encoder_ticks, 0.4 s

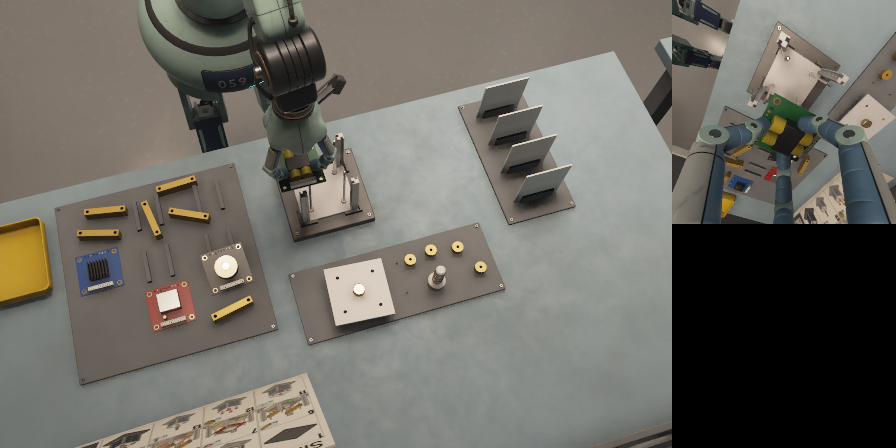R joints -6 8 118 -2 46 8, 387 39 158, 0 -1 -100, 100 -1 0, 37, tips 0 -26 145, 23 13 146, -24 14 146. Torso joints 280. Base. Camera 934 -64 1136, -39 12 -91, 29 96 0
1977,2138,3392,2022,2575,2144,37,0,-26,145,23,13,146,-24,14,146,280,0,0,2048

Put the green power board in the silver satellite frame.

1909,2144,3410,2017,2556,2215,23,0,-16,142,5,5,139,-8,7,139,280,0,0,2048
